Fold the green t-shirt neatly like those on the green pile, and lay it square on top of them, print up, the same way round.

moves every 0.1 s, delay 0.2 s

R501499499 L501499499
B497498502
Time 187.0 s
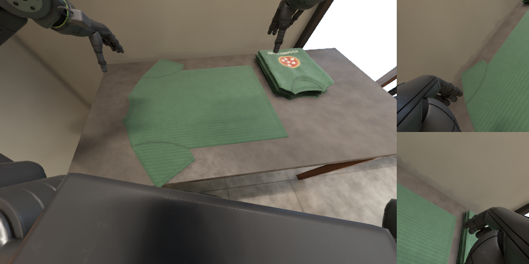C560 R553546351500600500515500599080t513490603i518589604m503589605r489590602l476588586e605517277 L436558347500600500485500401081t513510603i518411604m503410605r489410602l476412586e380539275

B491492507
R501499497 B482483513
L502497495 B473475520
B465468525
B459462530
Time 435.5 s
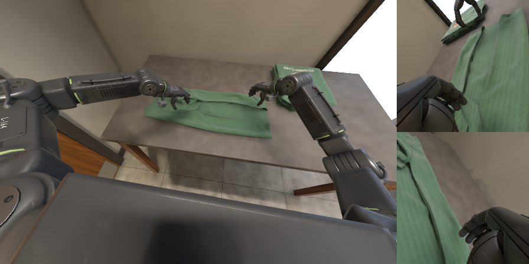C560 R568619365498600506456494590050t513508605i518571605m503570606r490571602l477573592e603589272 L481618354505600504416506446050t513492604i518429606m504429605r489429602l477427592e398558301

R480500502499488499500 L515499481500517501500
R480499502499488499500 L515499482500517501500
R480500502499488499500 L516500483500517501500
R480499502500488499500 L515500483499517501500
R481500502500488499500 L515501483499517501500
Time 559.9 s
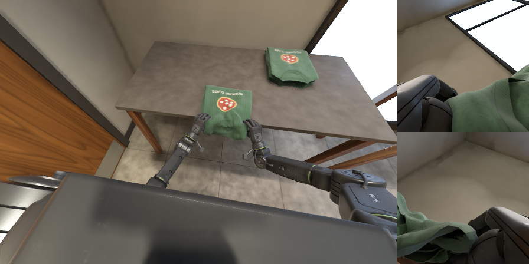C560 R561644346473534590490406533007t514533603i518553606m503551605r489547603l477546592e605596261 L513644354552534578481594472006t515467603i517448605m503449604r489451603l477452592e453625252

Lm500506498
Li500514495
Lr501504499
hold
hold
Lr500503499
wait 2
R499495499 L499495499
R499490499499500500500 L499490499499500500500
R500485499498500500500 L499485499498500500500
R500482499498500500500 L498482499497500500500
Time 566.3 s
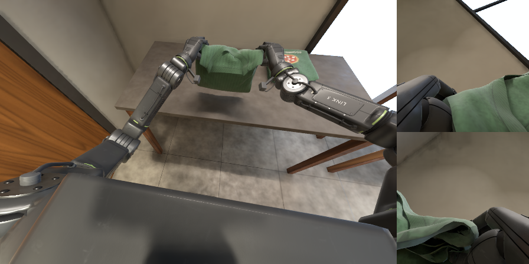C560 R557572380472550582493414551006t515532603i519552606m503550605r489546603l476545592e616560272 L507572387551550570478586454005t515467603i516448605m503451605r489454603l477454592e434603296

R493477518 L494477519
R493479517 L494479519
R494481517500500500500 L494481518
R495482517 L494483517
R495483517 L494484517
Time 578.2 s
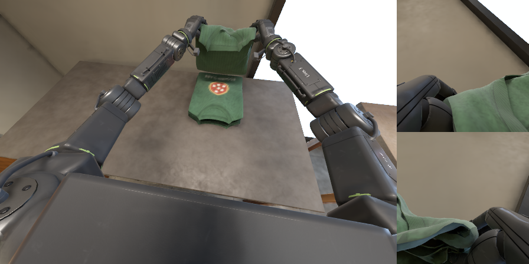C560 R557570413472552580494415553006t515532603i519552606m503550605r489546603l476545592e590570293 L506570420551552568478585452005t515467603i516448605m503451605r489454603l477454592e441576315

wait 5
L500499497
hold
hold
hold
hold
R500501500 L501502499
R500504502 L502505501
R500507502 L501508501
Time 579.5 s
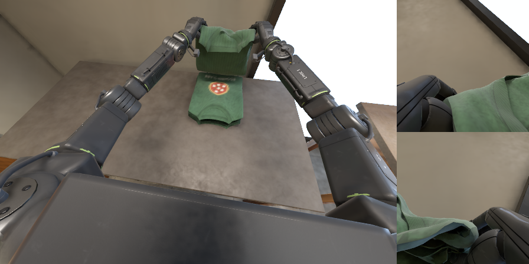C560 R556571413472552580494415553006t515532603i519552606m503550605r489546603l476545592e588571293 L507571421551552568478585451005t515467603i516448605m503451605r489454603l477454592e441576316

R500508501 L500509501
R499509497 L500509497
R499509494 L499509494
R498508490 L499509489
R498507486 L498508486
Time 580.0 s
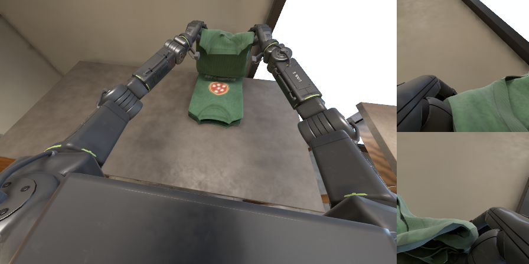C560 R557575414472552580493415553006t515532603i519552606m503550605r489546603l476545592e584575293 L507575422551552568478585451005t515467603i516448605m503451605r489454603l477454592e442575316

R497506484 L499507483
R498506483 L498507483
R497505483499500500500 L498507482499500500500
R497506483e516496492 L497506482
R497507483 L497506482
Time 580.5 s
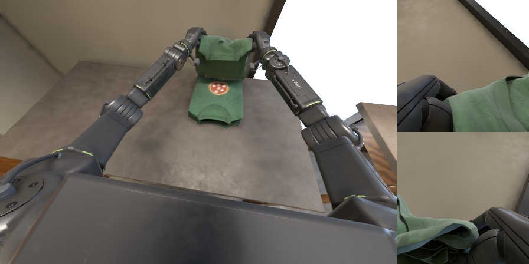C560 R556579410472552581494415553006t515532603i519552606m503550605r489546603l476545592e589578290 L506579417551552568478585451005t515467603i516448605m503451605r489454603l477454592e440583312

R498507483499499500500 L497506482
R497507483 L497507483499500501500
R497507483499499500500 L497508483
R497508483499500500500 L497509483
R497509483498500500500 L497509483499500500500
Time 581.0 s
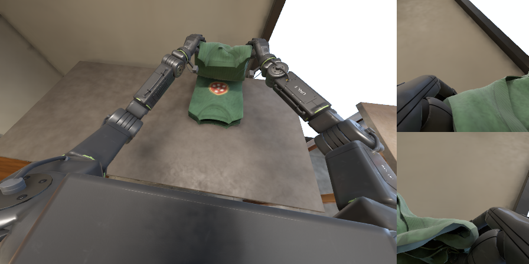C560 R555582403472553580494416554006t515532603i519552606m503550605r489546603l476545592e596577286 L505582410551553568478584450005t515467603i516448605m503451605r489454603l477454592e438592306

R497509483 L498510483
R497510483 L498511483498500500500
R497511483499500501500 L498512484
R498512483499500501500 L498513484
R498512484498500501500 L498513485499500500500
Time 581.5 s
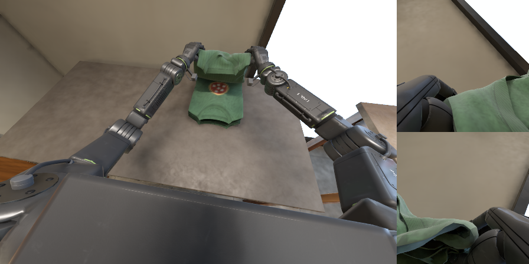C560 R554587396472555579494417556006t515532603i519552606m503550605r489546603l476545592e601578281 L504587403550555567477583449005t515467603i516448605m503451605r489454603l477454592e437599301

R498513484 L498513485
R497512484e505503493 L498513485498500500500
R496513484499499500500e505503493 L498512484t501481492
R497512485e504504493 L497512484
R497513485498500500500e503506492 L498513485499500500500i501515495
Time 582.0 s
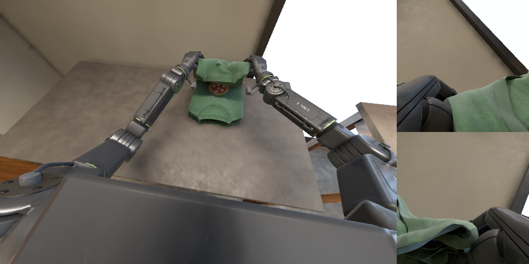C560 R553593389472556578495418557006t514532603i519552606m503550605r489546603l476545592e604581277 L503593397550556566477582447005t515467603i516448605m503451605r489454603l477454592e436605295

R497513486e502507492 L498514486
R498513487 L498513487499500500500m501506498
R498513487499499500500 L497513487499500500500
R498513487 L497513487498500500500t500480491r500502499
R498512487499500500500 L498513487l500501500
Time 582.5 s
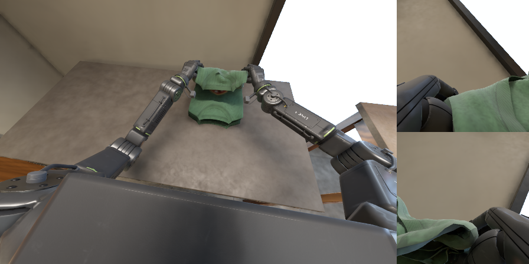C560 R552599383472558577495419559006t514532603i519552606m503550605r489546603l476545592e606583273 L503599391550558565477581446005t515468603i518449606m503451605r489454603l477454592e435609289

R498512488499500500500 L499512487
R499512488498500500500 L499511488499500500500
R499512489 L498511489
R499511489 L498511490499500500500i499515495
R498511490499500500500 L498511490499500500500
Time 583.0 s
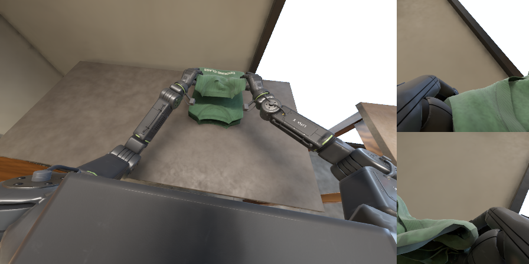C560 R552605378471559575495420560006t514532603i519552606m503550605r489546603l476545592e607586270 L502605385550559564477580444005t515468603i518449606m504451605r489454603l476455592e434613283

R498510491 L499511491
R498509492499500500500 L499510491498500500500t500479491r501502500
R498509492499500500500 L499509492i498515494m500506497
R498508492 L498509493
R499507492499500501500 L499508493r500503499l500501500
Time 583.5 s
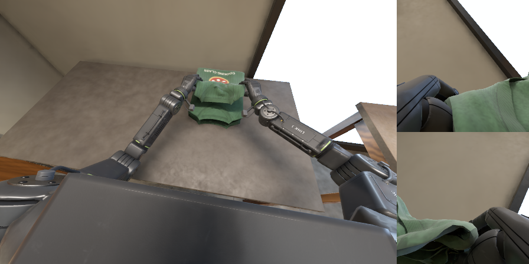C560 R551610374471560574495421562006t514532603i519551606m503550605r489546603l476545592e607589267 L502610382550560563477579443005t515468604i519449606m504451605r489454603l477455592e434615279

R499506494 L499506494
R500504496 L500504496499500501500
hold
hold
R499499499 L499499499
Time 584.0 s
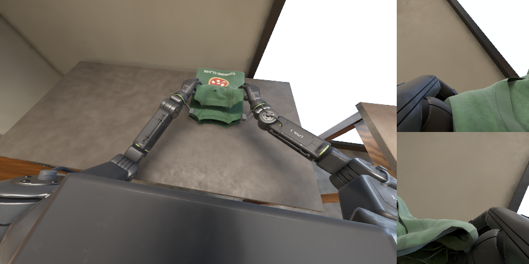C560 R551613372471561574495422562006t514532603i519551606m503550605r489546603l476545592e607590265 L501614379550561562477578442005t515468604i517449606m504451605r489455603l476456592e434616277

hold
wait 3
R500500500 L499499500
hold
hold
hold
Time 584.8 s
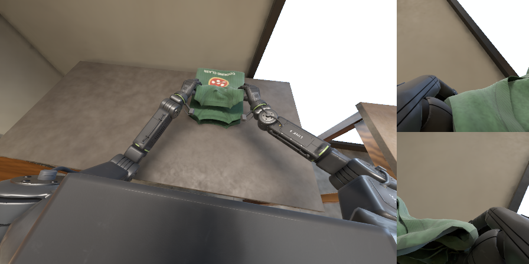C560 R551614372471561574495422563006t514532603i519551606m503550605r489546603l476545592e607591265 L501614379549562561476577441005t515468604i517449606m504451605r489455603l476456592e433616277

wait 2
R499499496e502496502 L499500496
R499500493499500500500e504496500 L498500493
R498501491e504497498 L498501491
R498502490 L498502490
R497503490 L498504490499500500500
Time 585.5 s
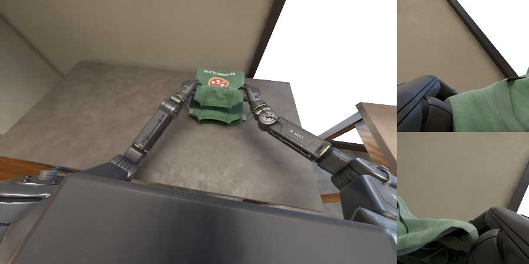C560 R551614371471561573495422563006t514532603i519551606m503550605r489546603l476545592e607590265 L501614378549562562476577441005t515468604i517449606m504451605r489455603l476456592e433616276

R498504490499500500500 L498505490
R498505491 L498506491
R499506492499500500500 L498507491499500500500
R498508493499500500500 L499508492
R499509493t501521491 L499508493498500500500
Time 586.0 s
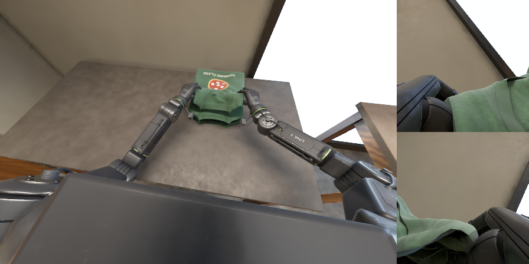C560 R550616367471562573496423564006t514532603i519551606m503550605r489546603l476545592e609590263 L500617374549562561476577440005t515468604i517449606m504451605r489455603l476456592e432618273

R499511494499500500500 L499510495
R499511496499500500500 L498511496
R499511497i498484494l500499500 L498510497
R499510498 L499509497
R500508498 L500508498
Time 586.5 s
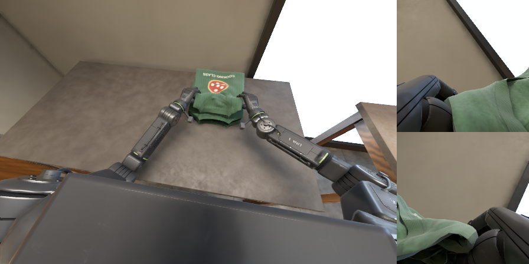C560 R550621365471563572496424565006t514532604i519551606m503550605r489546603l476545592e608592261 L500621372549563560476576439005t515468604i517449606m504451605r489455603l476456592e432619270

R500507499m501493497 L500507499
L500504499
hold
hold
hold
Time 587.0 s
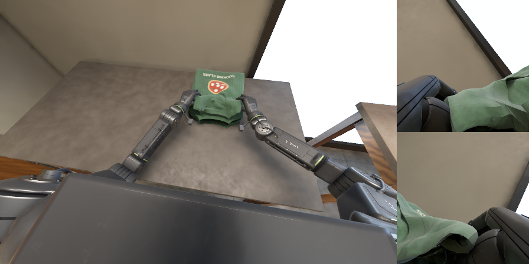C560 R550624365471563572496424565006t514531604i519551606m504550605r489546603l476544592e607595260 L500624372549563560476576439005t515468604i517449606m504451605r489455603l476456592e432619269

hold
hold
R500500500
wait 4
L499498499499500500500
L499496499498500500500
L499493499498500500500
L499492499497500500500
L499491499497500500500
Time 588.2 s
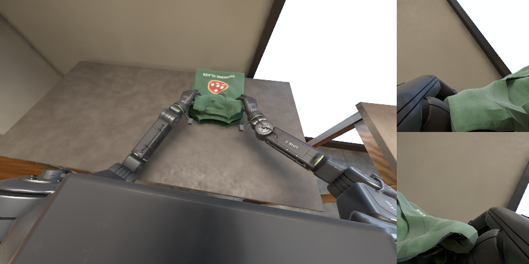C560 R550624365471563572496424565006t514531604i519551606m504550605r489546603l476544592e607595260 L500624372549564559476575438005t515468604i517449606m504451605r489455603l476456592e432619270

L499491499497500501500
L499490499497500501500
L499490499497500501500
L499492500497500500500m500506498
L499493500497500500500
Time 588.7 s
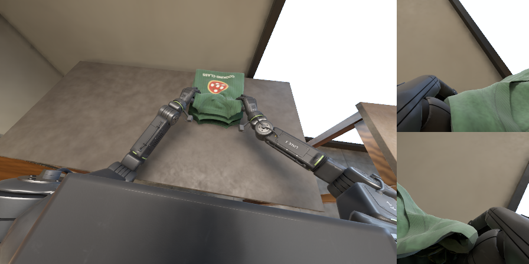C560 R550624365471563572496424565006t514531604i519551606m504550605r489546603l476544592e607595260 L500620372548567556475572435005t515468604i517449606m504451605r489455603l476456592e432619271

hold
Lt501478490i500516494
hold
hold
L499499499m500506497
hold
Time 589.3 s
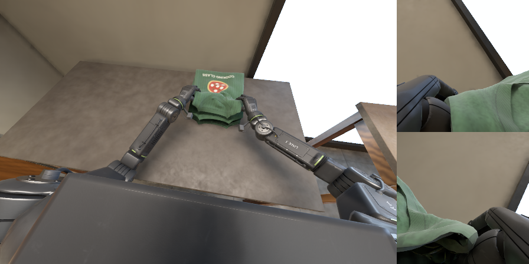C560 R550624365471563572496424565006t514531604i519551606m504550605r489546603l476544592e607595260 L499618372548569554475570433005t515468604i518449606m503452605r489455603l476456592e431618272

L499500499
L499503498501500500500
R499500500 L499505498
R499501500 L499506498
L499507498501500500500
L499507498502500499500
R500501500 L499508500
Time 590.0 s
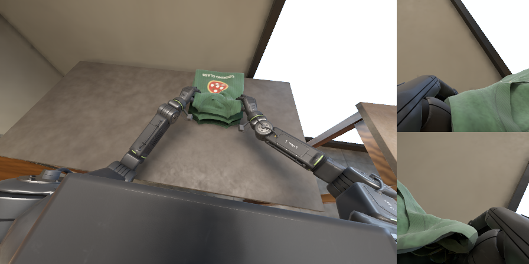C560 R550625365471563572496424565006t514531604i519551606m504550605r489546603l476544592e606595260 L499620372548569554475570433005t515468604i518449606m503452605r489455603l476456592e431618271

L500507502502500499500
R500501500 L500506503503500500500
R500501500i498483494 L501506503503500500500
R500501500 L501506503503500500500
R500501500r500497500 L501505503503500499500
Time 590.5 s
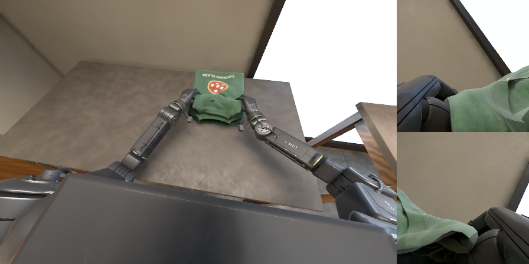C560 R550625365471563572496424565006t514531604i519551606m504550605r489546603l476544592e606595260 L499623373549566557476573436005t515468604i518449606m503452605r489455603l476456592e431618271

R500501500t501522490 L500504503
R500501501 L500503503502500500500
hold
L500501501
hold
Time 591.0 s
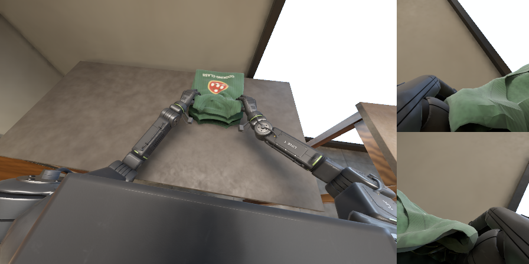C560 R550625366471563572496424565006t514531604i518551606m504549605r489545603l476544592e606595260 L500625374549564559476575439005t515468604i518449606m503452605r489455603l476456592e432618272

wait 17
R500497502 L501497502
R500493504t501517493i499487495m500496498r500501499l500503501 L501493504t500483493i499512496m500503499r500499500l500497500
R499490507t499502498i499499498m500505499r500510500l499510501 L502490506t498499498i500500499m500494500r500490500l499490501
R499489507t499487501i500510499m500513500r500514500l500517500 L502489507t497513500i500489499m500487500r500486500l500483500
R499492504t499483501i500513499m500513500r501515499 Lt498517501i500487500m500486500r501483499l501483500
Rt499483500i500513499m500510500r501510499l501509500 Lt498517501i500488500m500490500r501490499
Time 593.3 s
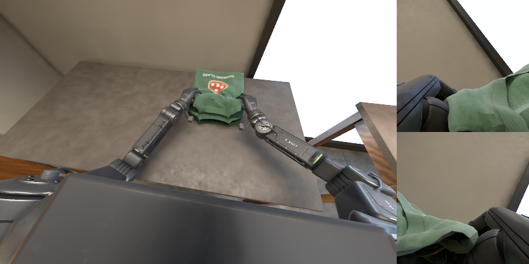C560 R550624367471563572496424565008t514531604i518551606m504551605r489548603l476548593e606595261 L500624376549564559476575439007t515469604i518449606m503450605r489452603l476452592e432618273

Rt500492500i500506500m500504500r500506499l501507499 Lt499508500i500495500r500494499l501494499
Rt500498500i500501500 Lt500502500
Rt500501500 Li500501500r500499500
Rl500501500
Rt500501500
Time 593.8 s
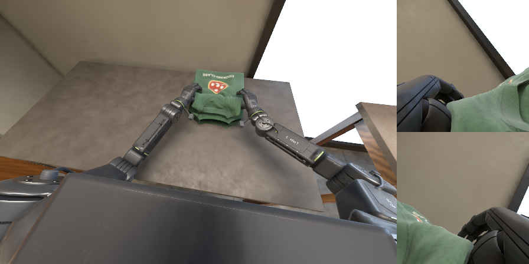C560 R550622368471563572496424565039t513513604i518565605m504565605r489564602l477565592e606594262 L500622377549564559476575439039t512486604i518435605m503436605r489436602l477434592e432617274

hold
R500499499 L499499499
R502499498e502496501 L497499499
R505499497 L495499498
R507499495 L492499497
R507499494 L490499497
R508499493 L489499497
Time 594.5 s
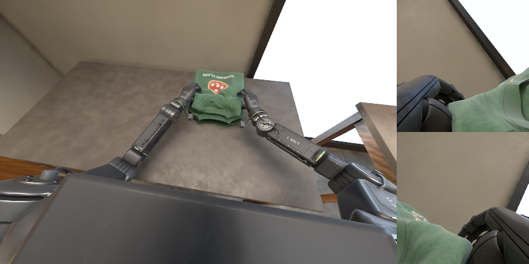C560 R551622368471563572496424565037t513514604i518565605m504565605r489564602l477566592e607593262 L500622376549564559476575439038t513486605i518436606m503435605r490435602l477434592e432617274

R510499493 L488499497
R511499493 L487500497
R511500493 L487500497
R511500493 L487500496
R510500492 L487499496
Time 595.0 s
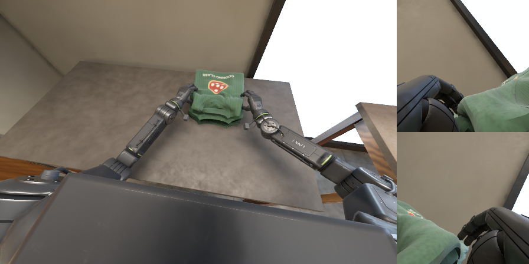C560 R555622365471563572496424565037t513514604i518565605m504565605r489564602l477566592e609592259 L495622376549564559476575439038t513486605i518436606m503435605r490435602l477434592e427616273

R510499493 L486499496
R510499493 L486499496
R510499493 L487500496
R509499494 L489500497
R508499495 L490500497
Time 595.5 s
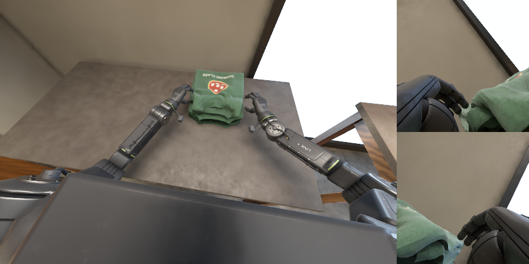C560 R560622362471563572496424565037t513514604i518565605m504565605r489564602l477566592e612591255 L489622374549564559476575439038t513486605i518436606m503435605r490435602l477434592e422615272

R507499496 L492499497
L494499498
R502498498
hold
R500499499
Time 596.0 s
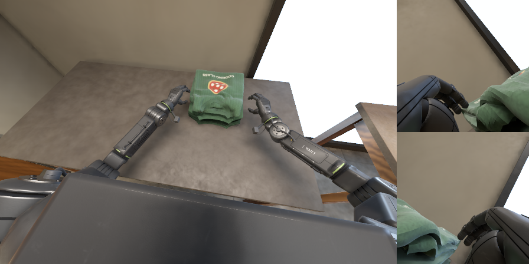C560 R563622361471563572495424565037t513514604i518565605m504565605r489564602l477566592e613591253 L485622373549564559476575439038t513486605i518436606m503435605r490435602l477434592e418614271

hold
R500498499 L500498499
R500493498 L499493499
R501487498 L498488499
R502482498 L497482499
R502479499 L497479499
R501479499e508484504 L498479499
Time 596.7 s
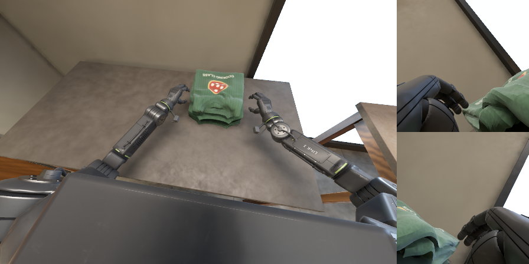C560 R564620360471563572496424565037t513514604i518565605m504565605r489564602l477566592e614589252 L485620373549564559476575439038t513486605i518436606m503435605r490435602l477434592e417613271

R501481499500499500500 L500481499
R500485500499495498500 L501485499500504502500
R500489501497490495500 L501488499500509504500
R498492501496486493500 L502491500499514506500
R497493502496484493500 L502493500498517508500
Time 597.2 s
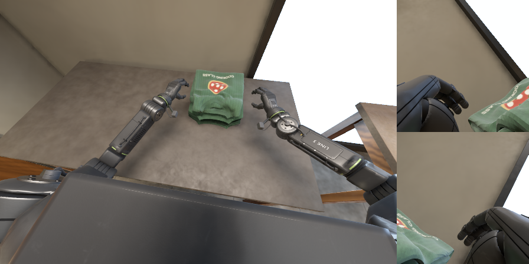C560 R565612361470564571494425565037t513515604i518565605m504565605r489564602l477566592e618583253 L485612373549564559475575439038t513486605i518436606m503435605r490435602l477434592e415612272

R496493501495483493500 L503494500498518509500
R496494501495482492500 L503494499497518509500
R496494501495483492500 L502495499497517509500
R495496502496484493500 L500496500497515508500
R493495502496484493500 L499497500498514509500
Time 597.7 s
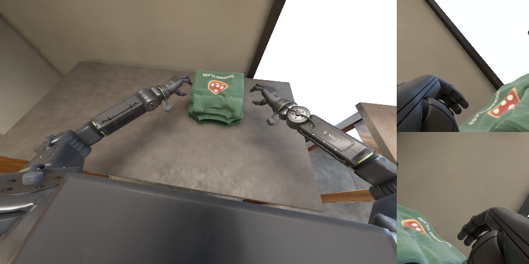C560 R563610361462572558470431566037t513515604i518564605m504565605r489564602l477566592e619580255 L488609373554571545452570447038t513486605i518436606m503435605r490435602l477434592e401588289

R491495502496484493500 L501496500498515509500
R490495503496484492500 L505496499498517510500
R489495503496484492500 L507496499497517510500
R489496504496484493500 L509497498497517510500
R488497504496485493500 L509497498497516509500e530470518
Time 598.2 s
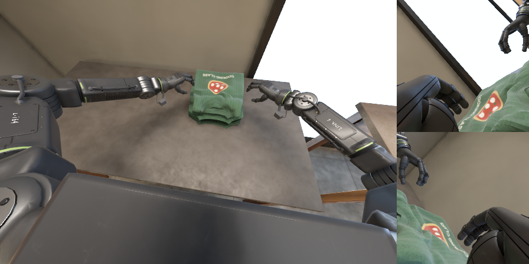C560 R560608362458580543447440560037t513515604i518564605m504565605r489564602l477566592e616580261 L489608373554579530433562458038t513486605i518436606m503435605r490435602l477434592e402555305

R487497504496486494500 L510497498498514508500e527480514
R487498503496487494500 L510498498498513508500e524488512
R488498502497489494500 L510498497499512507500e522492510
R489498502497490495500 L510498498499510506500e520494509
R491499502498493496500 L508500498499507504500
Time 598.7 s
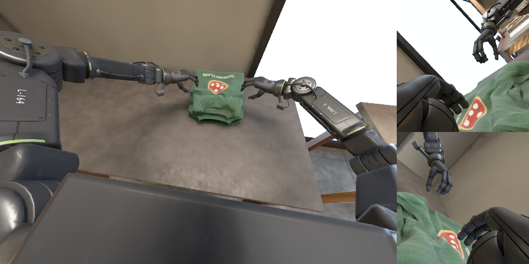C560 R555607363458586528429450549037t513515604i518564605m504565605r489564602l477566592e611577270 L493607372548586515418551474038t513486605i518436606m503435605r490435602l477434592e414541312

R495498501499496498500 L505499498
hold
hold
hold
hold
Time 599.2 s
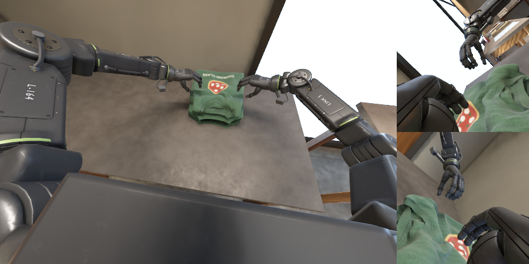C560 R551607364460589522422455542037t513515604i518564605m504565605r489564602l477566592e608576275 L496607371544589509413545482038t513486605i518436606m503435605r490435602l477434592e419539314

hold
Lt500499500i500499500
Lt515492500i500489500m500495501r500499500
Lt536475493i502474497m500478502r499488501l498496500
Lt543458479i503458486m500458496r498467497l496489498
Lt527447466i504462481m501448483r496454486l492476491
Lt497449463i503472481m501461480r497464484l492474486
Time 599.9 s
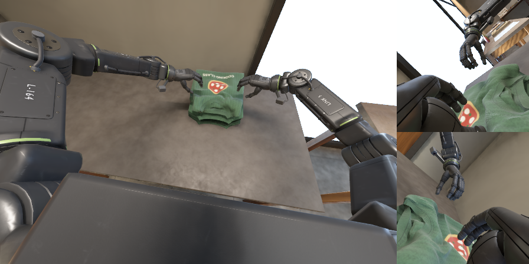C560 R551607364460589522422455543037t513515604i518564605m504565605r489564602l477566592e608576275 L496607371545589509413545482040t530477604i518423605m503427607r489432603l477433592e419539315

Lt487467476i502487489r498481488l494479485
Lt489486490i501493493m500493493r499492493l497488490
Lt495496497r500493493l499494494
Lt497499500r500495495l500497496
Rt515507500i500510500m500504501r500501500 Ll500498498
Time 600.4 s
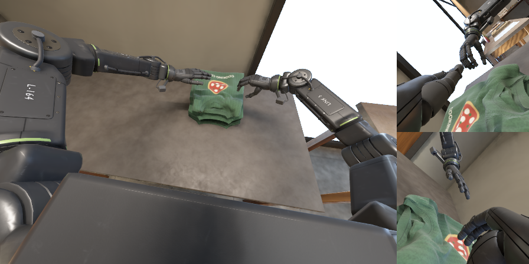C560 R551607364460589522422455543037t513515604i518564605m504565605r489564602l477566592e608576275 L496607371545589509413545482025t549414562i523381583m504373587r485383587l467400575e419539315

Rt536525493i502528496m500522502r500510501l499504500
Rt543542480i503543486m500542496r499526499l495515496
Rt527553466i504540480m500552483r497542490l492524490 Ll500500499
Rt500550464i503526482m500539480r496544480l492527484
Rt487533475m500520485l495521485
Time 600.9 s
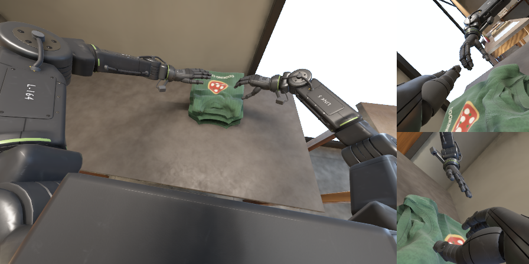C560 R551607364460589522422455543041t549536598i520593601m504588607r489577603l475572591e608576275 L496607371545589509413545482025t546413562i523379581m504372586r485378582l467396571e419539314

Rt489515489i501506494m500507493r499512490
Rt494505497m500503497r500504496l499505495 Ll499499498
R500500499t497502499r500502498 L500500499
R498503499t498501501 L502503499
R496506499 L504506498
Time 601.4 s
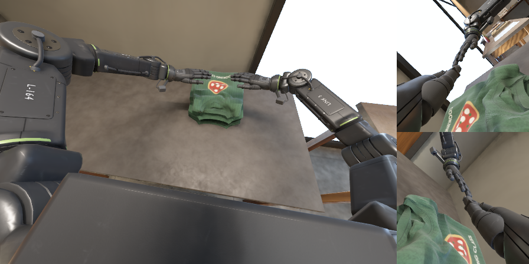C560 R551607364460589522422455543025t549587562i523621581m503628586r485621583l467602573e608576275 L496607371545589509413545482025t546413562i523379581m504372586r485378582l467398573e419539315

R494508499 L505509498l500498498e503513503
R493510500t501500500e493508503 L506510498e502515502
R492511500t499500500 L506511498l500498498e503515502
R491513500t499500500 L506513497l500499498e503516502
R492514499t500500501 L507513497e505516503
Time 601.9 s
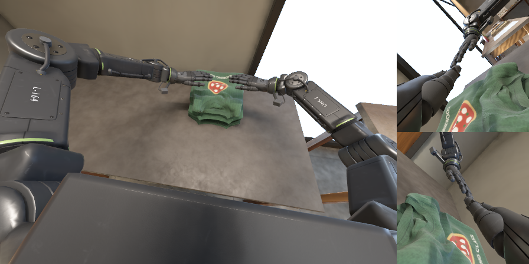C560 R550610364460589522422455543025t547587562i523621581m503629586r485622582l467603572e607577276 L498610371545589509413545482025t546413562i523379581m504372586r485378582l467397572e420543315

R493515499e494506502 L507514496e505516502
R493516498t499500500e492510503 L506516497l500499499
R494515499 L506516497
R494516498 L505517497
R495517497 L504517497l499499498
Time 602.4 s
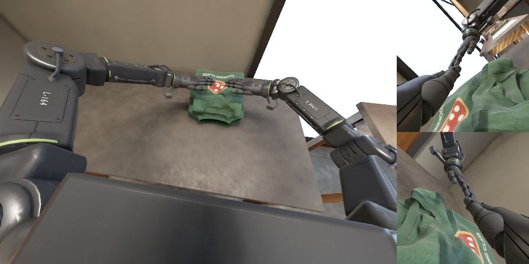C560 R547616364460589522422455543025t547587563i523621581m503629586r485622582l467603572e604580277 L501616370545589509413545482025t546413562i523379581m504372586r485378582l467398573e421548316

R496517496 L502517498
R498517496 L501518498
R499517496 L500518497l500499499
R499516496 L499518495
R499516494 L498517494
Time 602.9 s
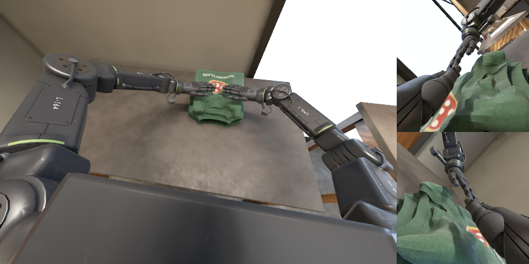C560 R545624364460589522422455543025t546587563i523621581m503629586r485622582l467603572e602585276 L503624370545589509413545482025t546413562i523379581m504372586r485378582l466397573e423555316

R499515493 L498515494l500499498
R499514493 L498514494
R499513493 L498513493
R499512493 L497512492l500499499
R500511493 L497511492
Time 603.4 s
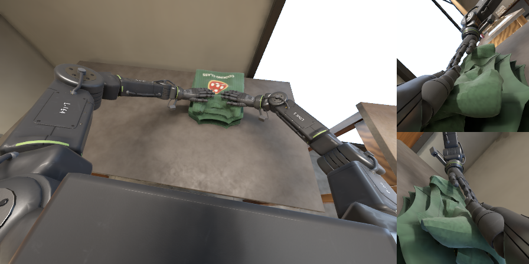C560 R544632362460589522422455542025t546587563i523621581m503629586r485622582l467603572e601588274 L502632368545589509413546482025t546413562i523379581m504372586r485378582l467397572e423560316

R500510493 L497509493
R500508494 L498507494l500499498
L499504496
hold
Ll500499499
